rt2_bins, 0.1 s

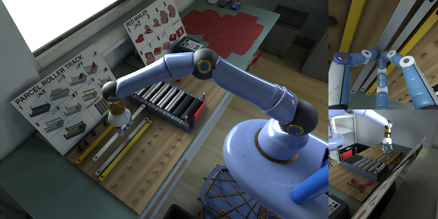R 619 241 63, 0 -1 -100, -100 -1 0, 5, tips 0 -22 144, 5 -1 145, -5 0 145. Base. Camera 172 580 900, 34 -50 -79, -83 -56 0

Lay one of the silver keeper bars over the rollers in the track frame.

0 128 126 133 128 128 125 211 128 128 128 128 128 128 128 128 128 128 128 128
